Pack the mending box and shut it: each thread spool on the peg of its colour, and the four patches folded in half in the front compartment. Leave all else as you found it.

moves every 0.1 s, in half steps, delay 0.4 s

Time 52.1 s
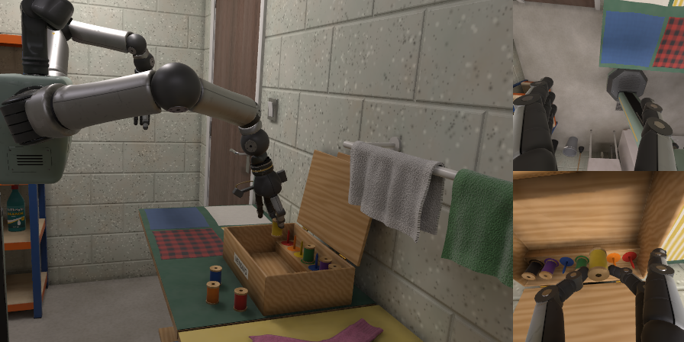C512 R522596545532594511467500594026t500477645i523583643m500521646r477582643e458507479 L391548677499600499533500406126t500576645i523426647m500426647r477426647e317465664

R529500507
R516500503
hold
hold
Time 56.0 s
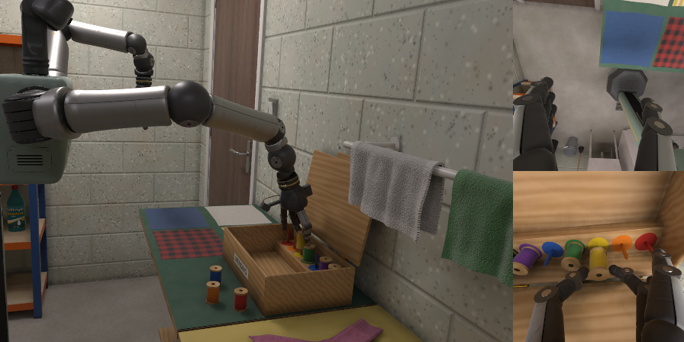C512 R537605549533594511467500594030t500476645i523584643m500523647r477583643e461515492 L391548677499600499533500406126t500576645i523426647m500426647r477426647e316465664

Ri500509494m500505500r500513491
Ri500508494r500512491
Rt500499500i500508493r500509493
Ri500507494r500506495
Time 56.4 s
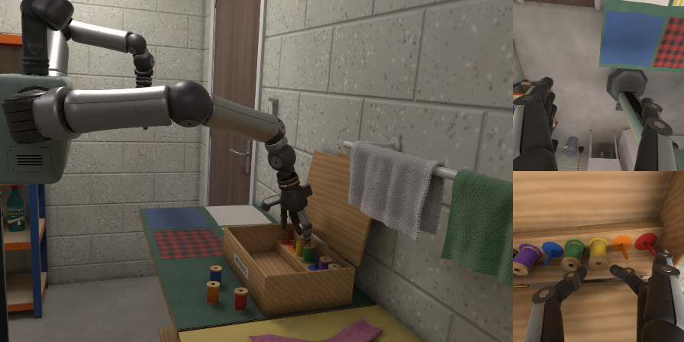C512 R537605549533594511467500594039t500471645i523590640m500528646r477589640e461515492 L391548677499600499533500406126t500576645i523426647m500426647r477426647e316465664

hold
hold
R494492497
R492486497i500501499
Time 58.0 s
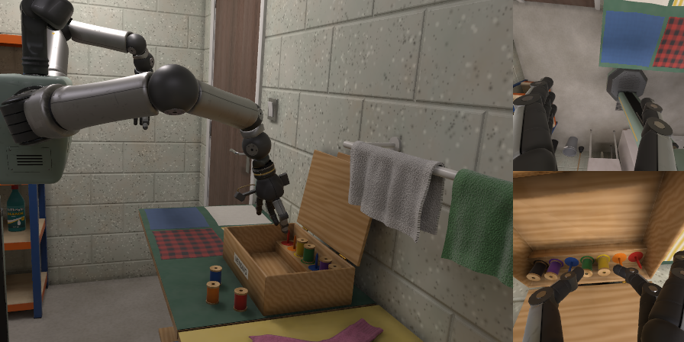C512 R516597538533594512467500594044t500468645i523603629m500530646r477602629e455507469 L391548677499600499533500406126t500576645i523426647m500426647r477426647e317465664

R428498459
R430498460e472500453
R430498460e470500452
R429502462e471508454
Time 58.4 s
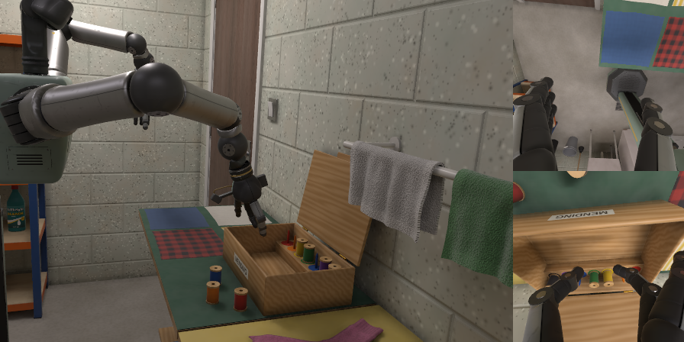C512 R501597530532594512467499594044t500468645i523603629m500530646r477602629e450508456 L391548677499600499533500406126t500576645i523426647m500426647r477426647e317465664

R435516465e476514461
R445534468
R465556480
R485570491
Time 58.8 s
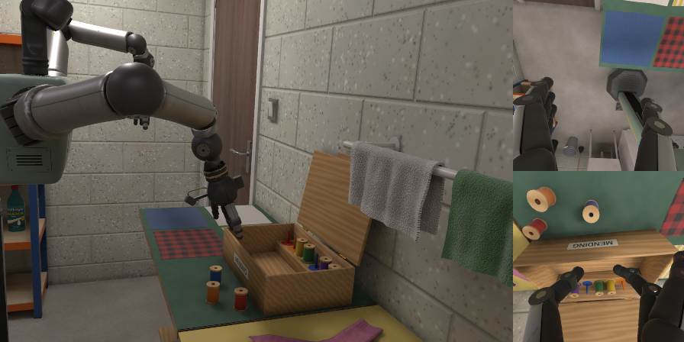C512 R486597521532594512467499594044t500468645i523603629m500530646r477602629e443509445 L391548677499600499533500406126t500576645i523426647m500426647r477426647e317465664

R496570497
R500564500
R500550500
R498540500e509510510
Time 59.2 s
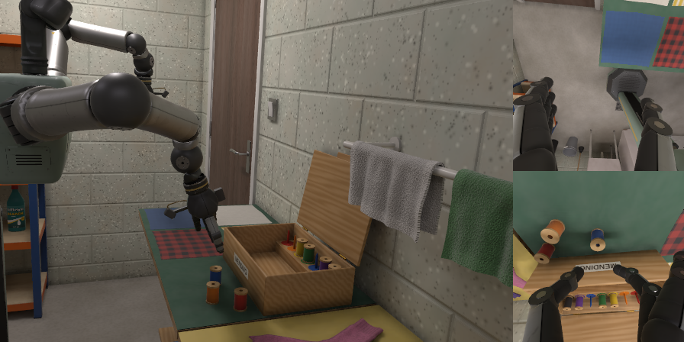C512 R478608517532594512467499594044t500468645i523603629m500530646r477602629e441515441 L391548677499600499533500406126t500576645i523426647m500426647r477426647e317465664

R496526499e507508507
R500516500e505508505
R500508500
R498502500
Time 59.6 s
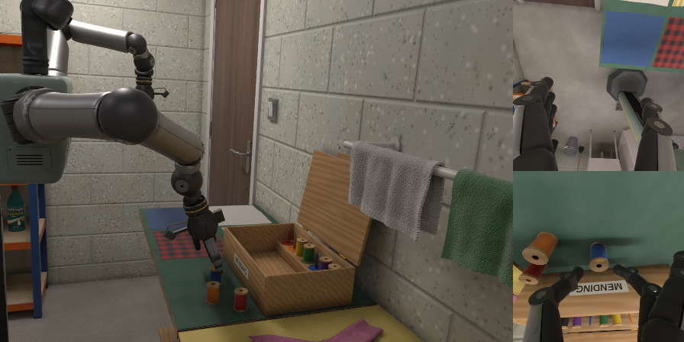C512 R478620517532594512467499594044t500468645i523603629m500530646r477602629e444519443 L391548677499600499533500406126t500576645i523426647m500426647r477426647e317465664

hold
hold
hold
hold
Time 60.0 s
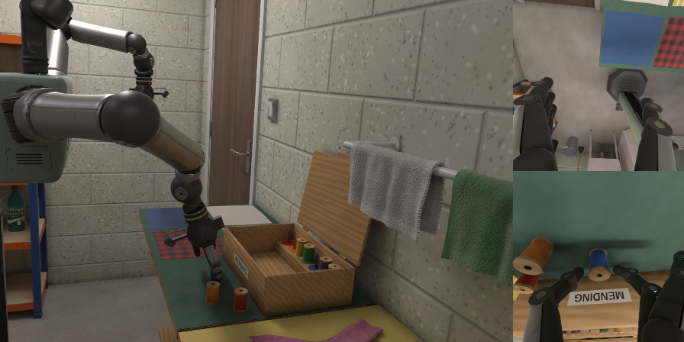C512 R478622517532594512467499594044t500468645i523603629m500530646r477602629e444520443 L391548677499600499533500406126t500576645i523426647m500426647r477426647e317464664

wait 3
Rt500503500m500497500
Rt500505500m500495500
hold
Rt500505500m500496500
Rt500505500m500496500
Rt500505500m500496500
Rt500505500m500496500
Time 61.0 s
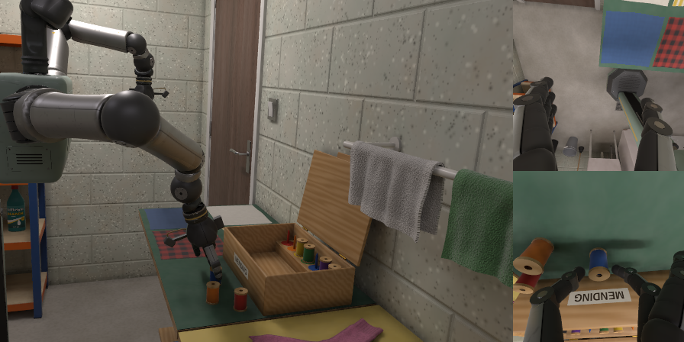C512 R478622517532594512467499594037t500472645i523603629m500526646r477602629e444520443 L391548677499600499533500406126t500576645i523426647m500426647r477426647e317464664

Rt500502500m500501500
Rt500502499i500499501m500495499r500499501
Rt500505498i500495505m500490497r500495504
Rt500508497i500494505m500486495r500494505
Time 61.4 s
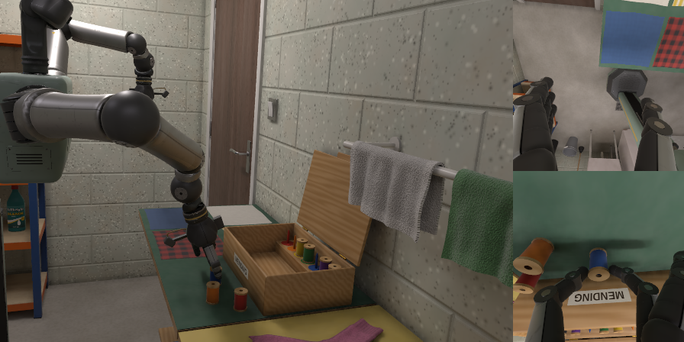C512 R478622517532594512467499594029t500476645i523603629m500523647r477602629e444520443 L391548677499600499533500406126t500576645i523426647m500426647r477426647e317464664

Ri500494505m500487496r500494505
Rt500508497i500494505m500487496r500494505
Rt500508498i500494505r500493505
Ri500493505r500493505
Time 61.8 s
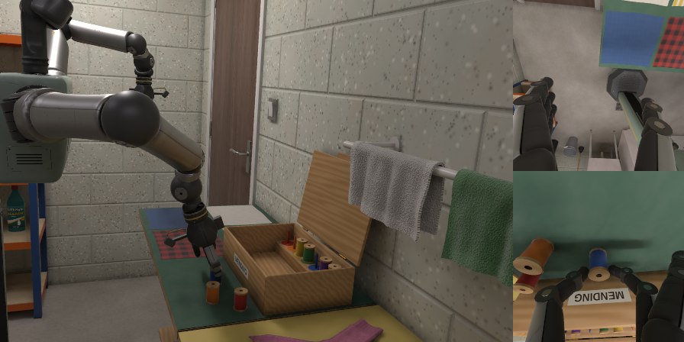C512 R478622517532594512467499594026t500477645i523599632m500522646r477599632e444520443 L391548677499600499533500406126t500576645i523426647m500426647r477426647e317464664

Rr500493504
Rr500493504
R498494500i500497502r500494504
R498484500i500496502r500493503
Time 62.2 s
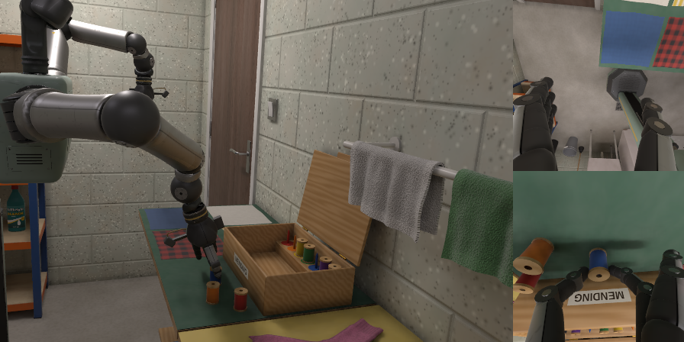C512 R478622517532594512467499594026t500478645i523592638m500521646r477591638e444520443 L391548677499600499533500406126t500576645i523426647m500426647r477426647e317464664

R498470500
R498454500r500498501
R498440498i500496502r500497501
R496426499
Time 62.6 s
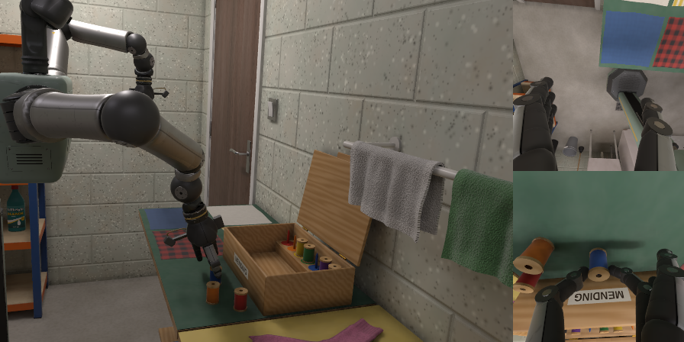C512 R478621517532594512467499594026t500478645i523587641m500521646r477583643e444520443 L391548677499600499533500406126t500576645i523426647m500426647r477426647e317464664

R498418500498500500500i500496502e490460498
R500416500
R512426502i500497501
R535438506
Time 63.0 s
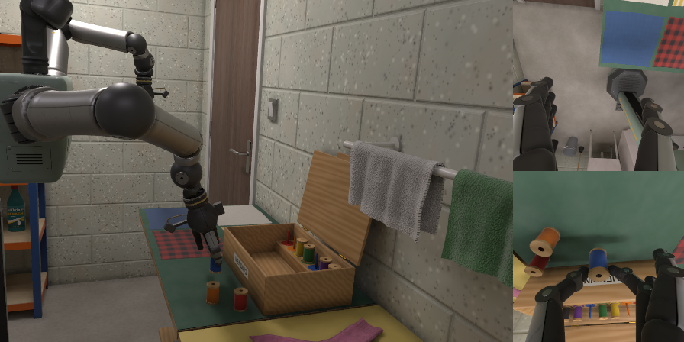C512 R478609517532594512467499594026t500478645i523583643m500521646r477578645e441516441 L391548677499600499533500406126t500576645i523426647m500426647r477426647e317464664

R558460508i500497501
R571486510
R577502513e524492535
R579508514e526492539
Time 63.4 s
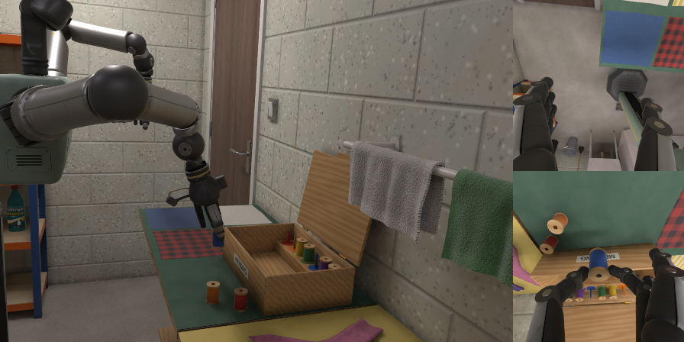C512 R481593518532594511467500594026t500478645i523579645m500521646r477577645e440509441 L391548677499600499533500406126t500576645i523426647m500426647r477426647e317465664

R577508513
R577508511
R577506511
R577508511
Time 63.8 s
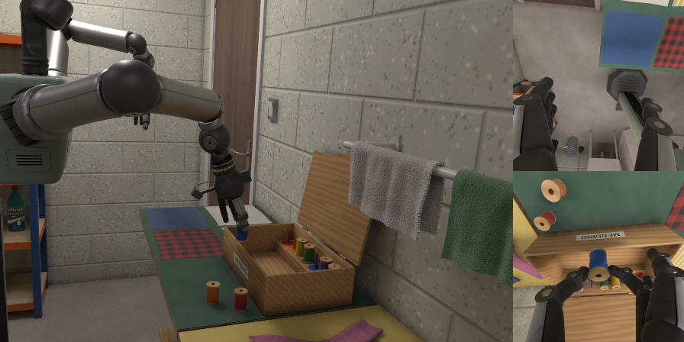C512 R498592520532594511467500594026t500478645i523578645m500521646r477577645e445507448 L392548677499600499533500406126t500576645i523426647m500426647r477426647e317465664

R577508513
R577508513e527502557
R575508513
R577506511
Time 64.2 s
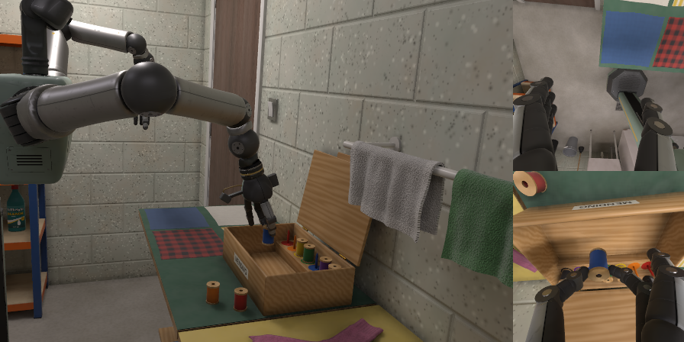C512 R516594523532594511467500594026t500478645i523578645m500521646r477577645e450508457 L391548677499600499533500406126t500576645i523426647m500426647r477426647e317465664

R571508510
R561506509
R546504506
R532502503
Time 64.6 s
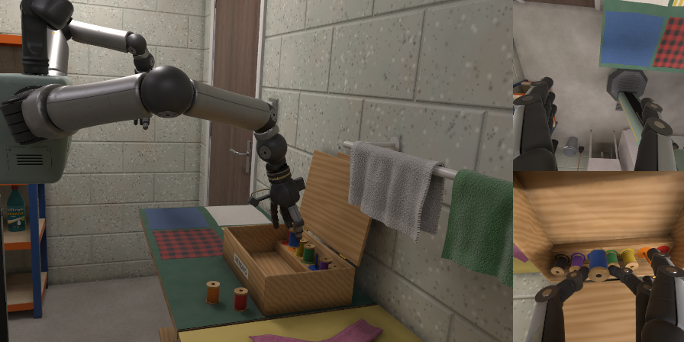C512 R533596526532594511467500594026t500478645i523578645m500521646r477577645e456509470 L391548677499600499533500406126t500576645i523426647m500426647r477426647e317465664

R516500503
R504500501
hold
hold
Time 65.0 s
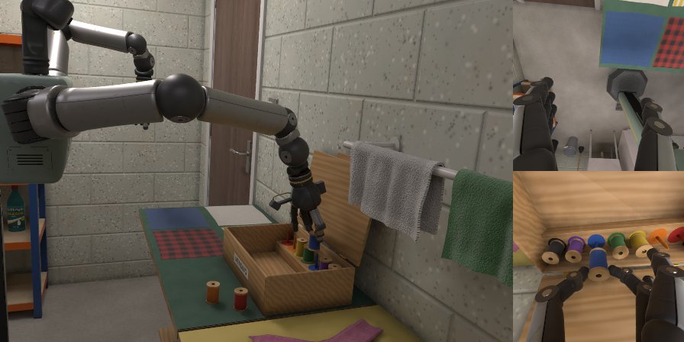C512 R544598527532594511467500594026t500478645i523578645m500521646r477577645e459512480 L391548677499600499533500406126t500576645i523426647m500426647r477426647e316465664

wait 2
R499502496
R499506496
R497508495
R496508497
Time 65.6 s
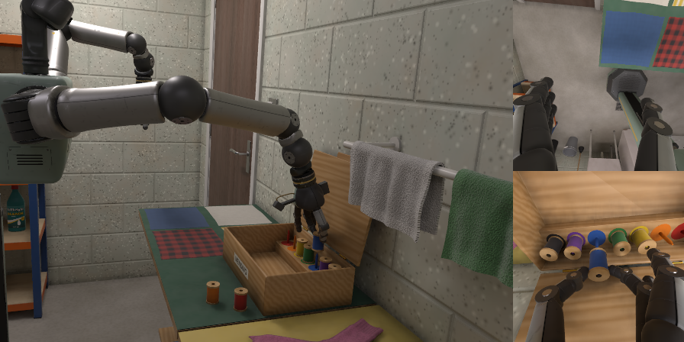C512 R545598528532594511467500594026t500478645i523578645m500521646r477577645e460512481 L391548677499600499533500406126t500576645i523426647m500426647r477426647e316465664

R498510498
R498510498
R498510500
R498510500
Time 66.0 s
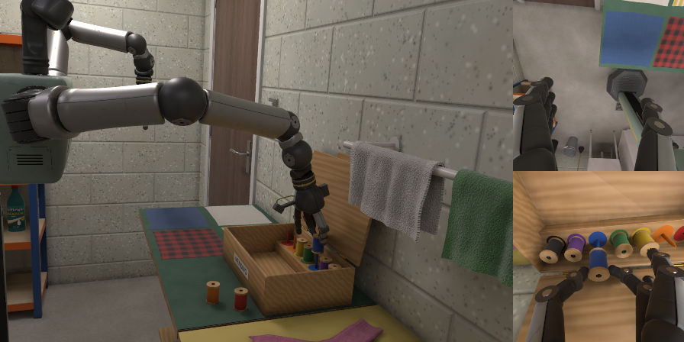C512 R545600527532594511467500594026t500478645i523578645m500521646r477577645e460514480 L391548677499600499533500406126t500576645i523426647m500426647r477426647e316465664

R498510500
R498510498
R498508498
R498506498
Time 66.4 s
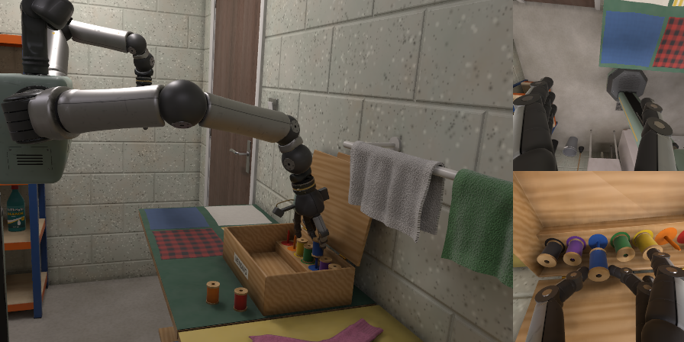C512 R545603527532594511467500594026t500478645i523578645m500521646r477577645e460515481 L391548677499600499533500406126t500576645i523426647m500426647r477426647e316465664

R496504499
R496502499
hold
R498498498
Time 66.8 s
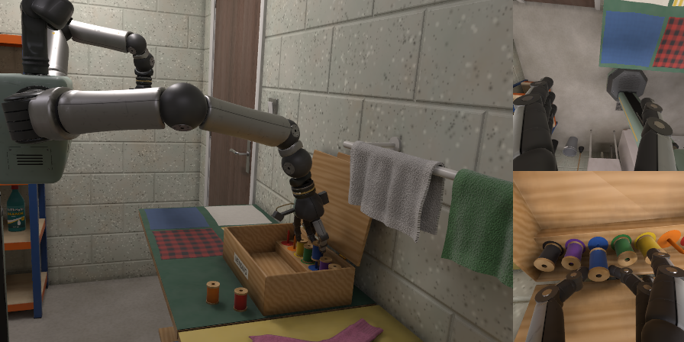C512 R545605527532594511467500594026t500478645i523578645m500521646r477577645e460516481 L391548677499600499533500406126t500576645i523426647m500426647r477426647e316465664

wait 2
Rt500507498m500489497
Rt500503499m500496499
Rt500499500m500501500
hold
Rt500499500
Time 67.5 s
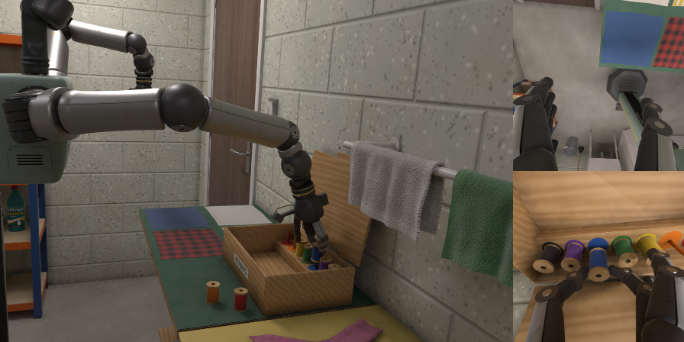C512 R545605527532594511467500594026t500478645i523578645m500521646r477577645e460516481 L391548677499600499533500406126t500576645i523426647m500426647r477426647e316465664

Rt500499500m500500499
Rt500497500i500502499m500502500r500502499
Rt500492500i500507497m500506500r500507497
Ri500514493m500507500r500513493
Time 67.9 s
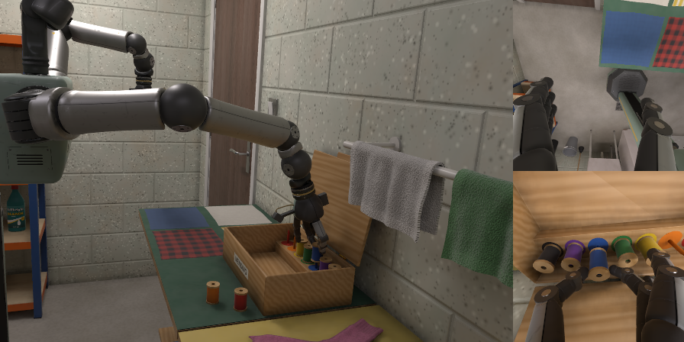C512 R545605527532594511467500594029t500476645i523578645m500523646r477577645e460516481 L391548677499600499533500406126t500576645i523426647m500426647r477426647e316465664

Rt500495500i500514492m500505500r500514492
Ri500513491r500513491
Ri500510492r500511493
Ri500509493r500508494
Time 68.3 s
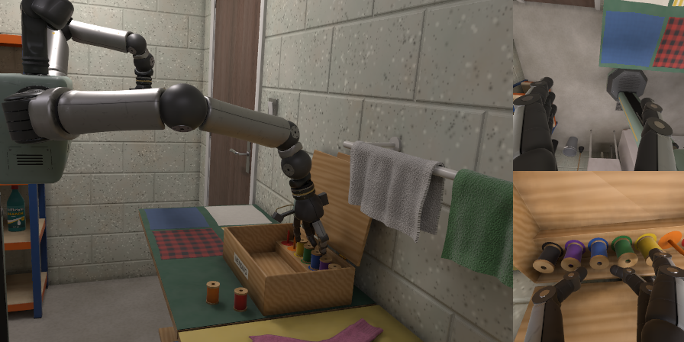C512 R545605527532594511467500594039t500471645i523585642m500528646r477584642e460516481 L391548677499600499533500406126t500576645i523426647m500426647r477426647e316465664

Ri500506495r500506495
hold
Rr500504496
Ri500501499r500506494
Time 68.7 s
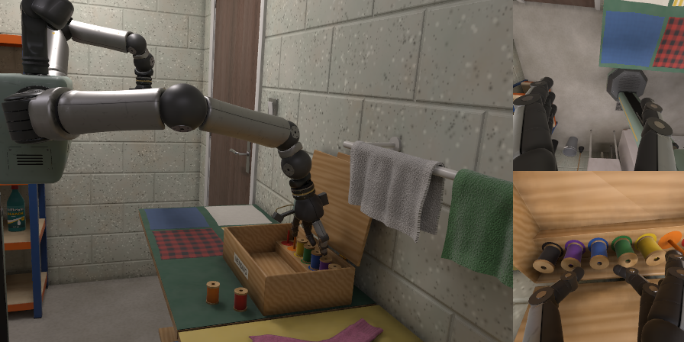C512 R545605527532594511467500594043t500469645i523599632m500530646r477600632e460516481 L391548677499600499533500406126t500576645i523426647m500426647r477426647e316465664

hold
R496494497r500504496
R492488497r500504496
R489476496
R485468493r500504496
R474466487e490474476
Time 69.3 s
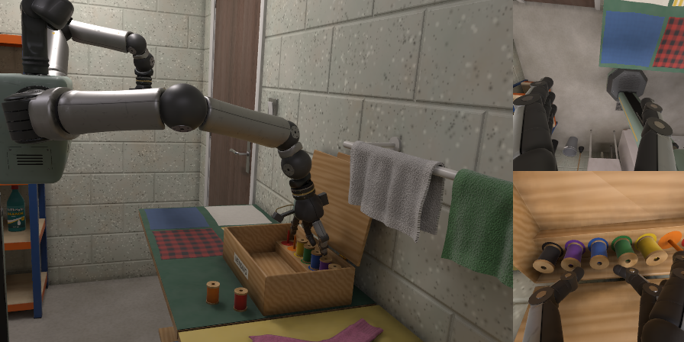C512 R545605527532594511467500594044t500469645i523602629m500530646r477599632e460516480 L391548677499600499533500406126t500576645i523426647m500426647r477426647e316465664

R459468481
R446478472
R437490465r500504496
R429496462
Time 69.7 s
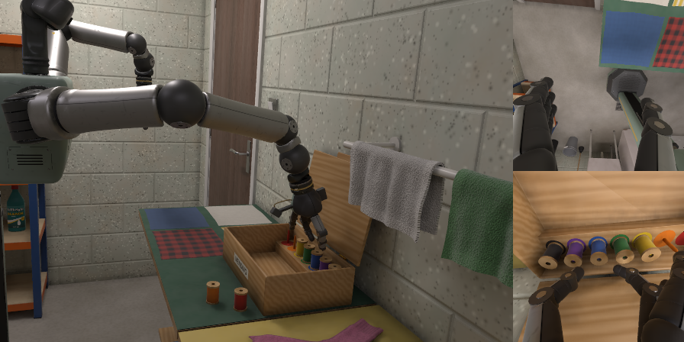C512 R543600526532594511467500594044t500469645i523602629m500530646r477598633e459512476 L391548677499600499533500406126t500576645i523426647m500426647r477426647e316465664

R429498463
R429500463e468498438
R429500463r500504496e466498439
R431498464e465506441
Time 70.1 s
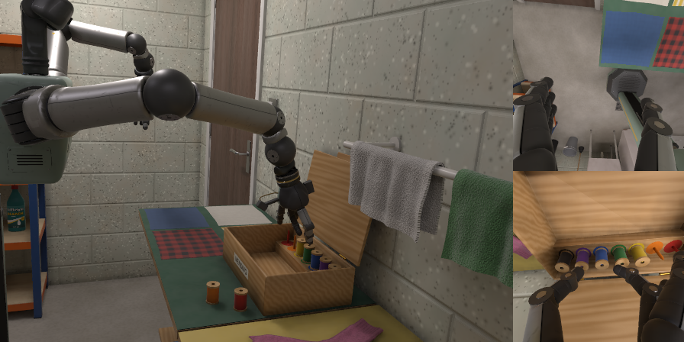C512 R531597520533594511467500594044t500469645i523602629m500530646r477598633e453510461 L391548677499600499533500406126t500576645i523426647m500426647r477426647e317465664

R429498463e463506443
R429498463
R431498464r500504496
R429500462
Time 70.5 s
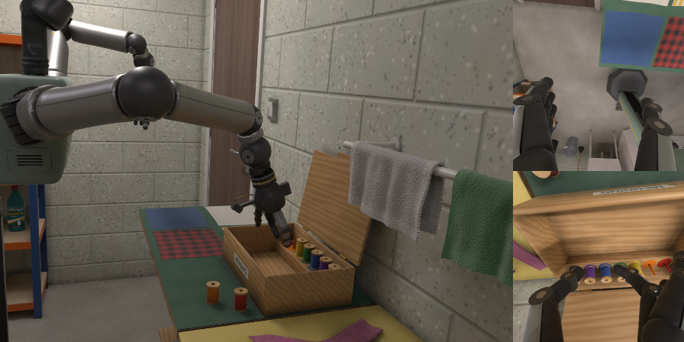C512 R516597513533594511467500594044t500469645i523602629m500530646r477598633e445510447 L391548677499600499533500406126t500576645i523426647m500426647r477426647e317465664

R428498461
R429498463
R431500466r500504496
R435514466
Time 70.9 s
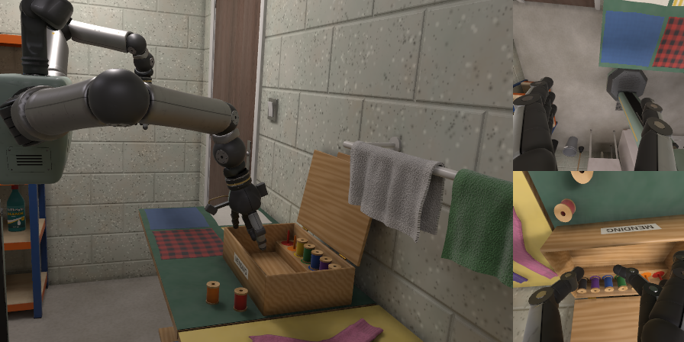C512 R500597505533594511467500594044t500469645i523602629m500530646r477597634e436513435 L391548677499600499533500406126t500576645i523426647m500426647r477426647e317465664

R442530470
R461552479
R481568491r500504497
R494570497
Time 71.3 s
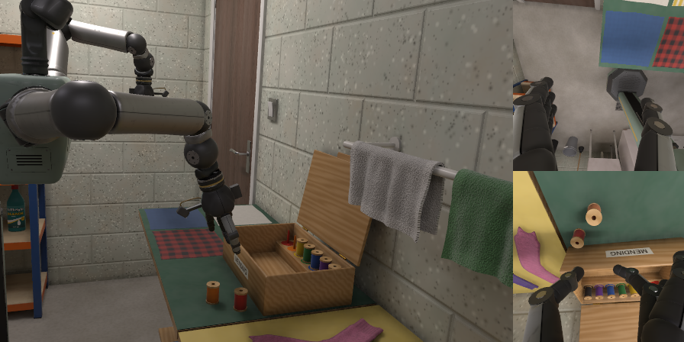C512 R485597497533594512467500594044t500469645i523602629m500530646r477597634e425519425 L391548676499600499533500406126t500576645i523426647m500426647r477426647e317465664

R500562500
R500550500r500504496
R498540500
R496528499r500504497
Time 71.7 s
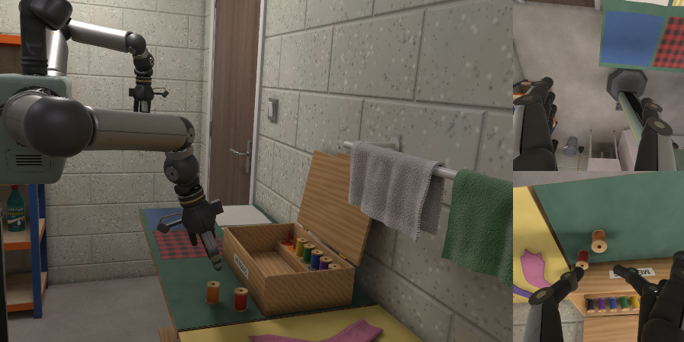C512 R479609494532594511467500594044t500469645i523602629m500530646r477598633e422524423 L391548676499600499533500406126t500576645i523426647m500426647r477426647e317465664

R498518500r500502498
R500508500r500504497
Rr500502498
Rr500501499
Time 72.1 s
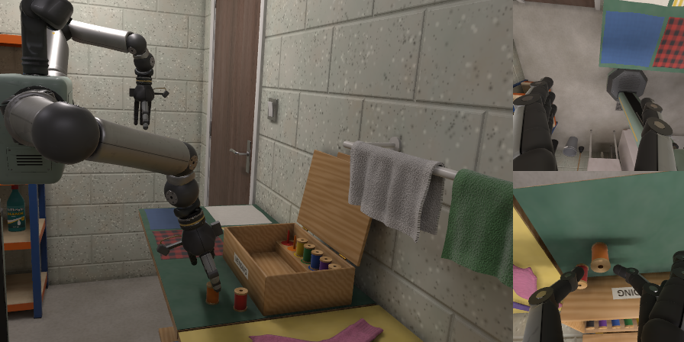C512 R479620494532594511467500594044t500469645i523602629m500530646r477599632e424526424 L391548677499600499533500406126t500576645i523426647m500426647r477426647e317465664

hold
Rt500501500
Rt500504500m500496500
Rt500505500
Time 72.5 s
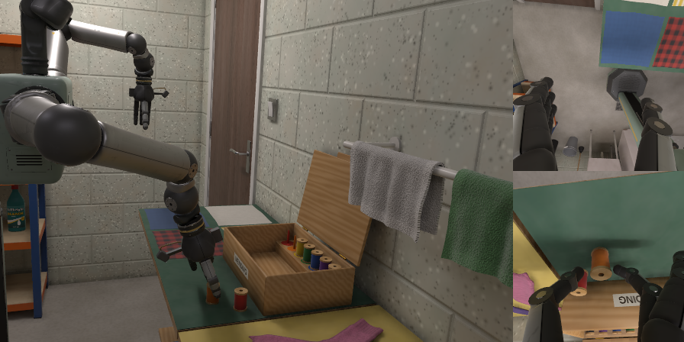C512 R479622494532594511467500594044t500469645i523602629m500530646r477602630e424526424 L391548677499600499533500406126t500576645i523426647m500426647r477426647e317465664

Rt500505500m500496500
Rt500505500m500496500
Rt500505500m500496500
Rt500505500m500496500
Rt500505500m500496500
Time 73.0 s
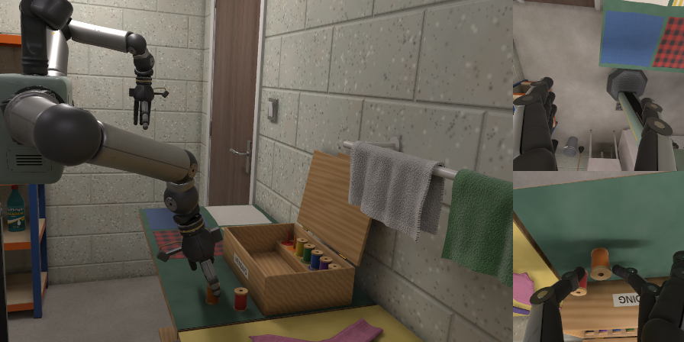C512 R479622494532594511467500594037t500472645i523602629m500527646r477601631e424526424 L391548677499600499533500406126t500576645i523426647m500426647r477426647e317465664

Rt500501500m500498500
Rt500503499i500498502m500493498r500501499
Rt500506497i500494505m500488496r500497502
Rt500508497m500487496r500494505
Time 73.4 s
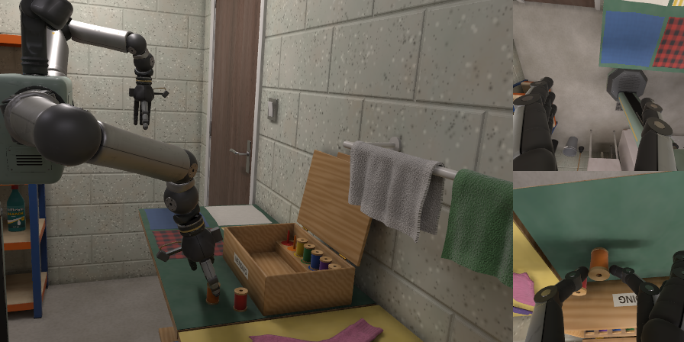C512 R479622494532594511467500594030t500477645i523602629m500524646r477601631e424526424 L391548677499600499533500406126t500576645i523426647m500426647r477426647e317465664

Rt500509497i500494505m500487496r500493505
Rt500508498i500494505r500495504
Ri500493505
Ri500493505r500499501
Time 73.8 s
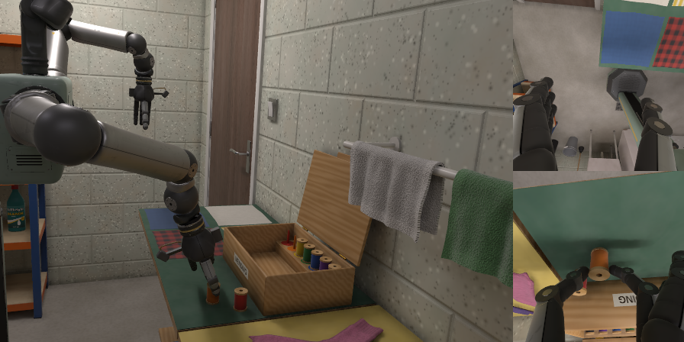C512 R479622494532594511467500594027t500478645i523599632m500523646r477597634e424526424 L391548677499600499533500406126t500576645i523426647m500426647r477426647e317465664

Ri500493504
Ri500493504
R498490500
R498480500i500494503
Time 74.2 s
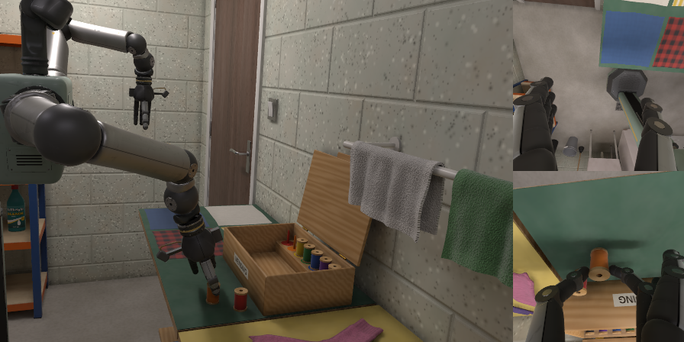C512 R479622494532594511467500594027t500478644i523592638m500523646r477589640e424526424 L391548677499600499533500406126t500576645i523426647m500426647r477426647e317465664

R498464500
R500450500i500495502
R502436502
R503424505
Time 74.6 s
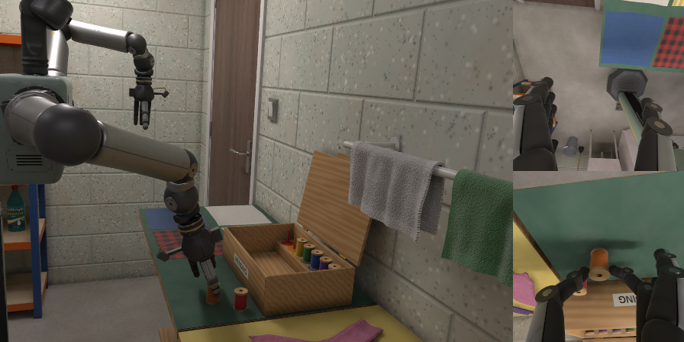C512 R479620494532594511467500594027t500478645i523584642m500523646r477589640e424526424 L391548677499600499533500406126t500576645i523426647m500426647r477426647e317465664

R513422518
R525432533500498500500
R535442547
R538454553
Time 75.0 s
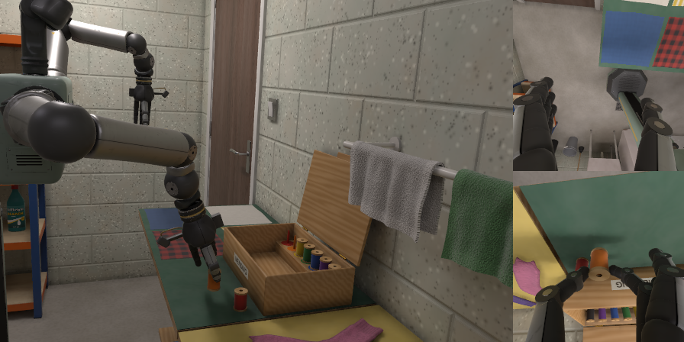C512 R479609494532594512467500594027t500478645i523579644m500523646r477589640e422524423 L391548676499600499533500406126t500576645i523426647m500426647r477426647e317465664

R542466560e555458556
R546478563
R550490563
R548500565
